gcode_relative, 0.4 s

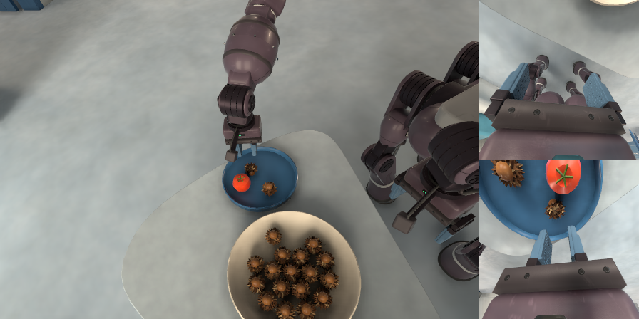R 624 -315 491, -1 0 -100, 85 -52 -1, 30. L 452 78 583, 0 0 -100, 0 -100 0, 94. Camera 804 179 1113, -18 -59 -78, -88 46 -15

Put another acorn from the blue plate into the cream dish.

T1 G91 G1 X6.3 Y14.5 Z-12.8 A0.0 B-0.1 C-0.8 S53.3
